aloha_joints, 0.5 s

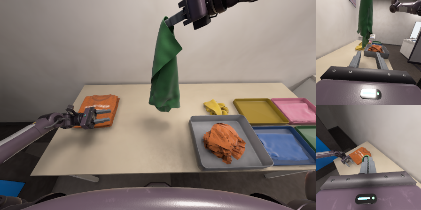R joints 104 45 -59 102 -67 11 -76, 545 -31 657, 49 72 -50, 83 -56 0, 2. L joints 28 66 -52 76 -34 76 29, 475 267 265, 15 -99 5, -99 -15 0, 44. Torso joints 851. Base. Head 0 50. Camera 133 2 763, 64 0 -77, 0 -100 0
[0.495, 1.159, -0.909, 1.330, -0.596, 1.325, 0.504, 0.40, 1.816, 0.791, -1.032, 1.776, -1.167, 0.188, -1.330, 0.02, 0.851, 0.000, 0.000, 0.000, 0.001, 0.874]

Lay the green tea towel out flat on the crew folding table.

[0.412, 1.120, -0.817, 1.358, -0.566, 1.279, 0.521, 0.40, 1.828, 0.783, -1.031, 1.764, -1.176, 0.194, -1.330, 0.03, 0.851, 0.000, 0.000, 0.000, 0.000, 0.874]
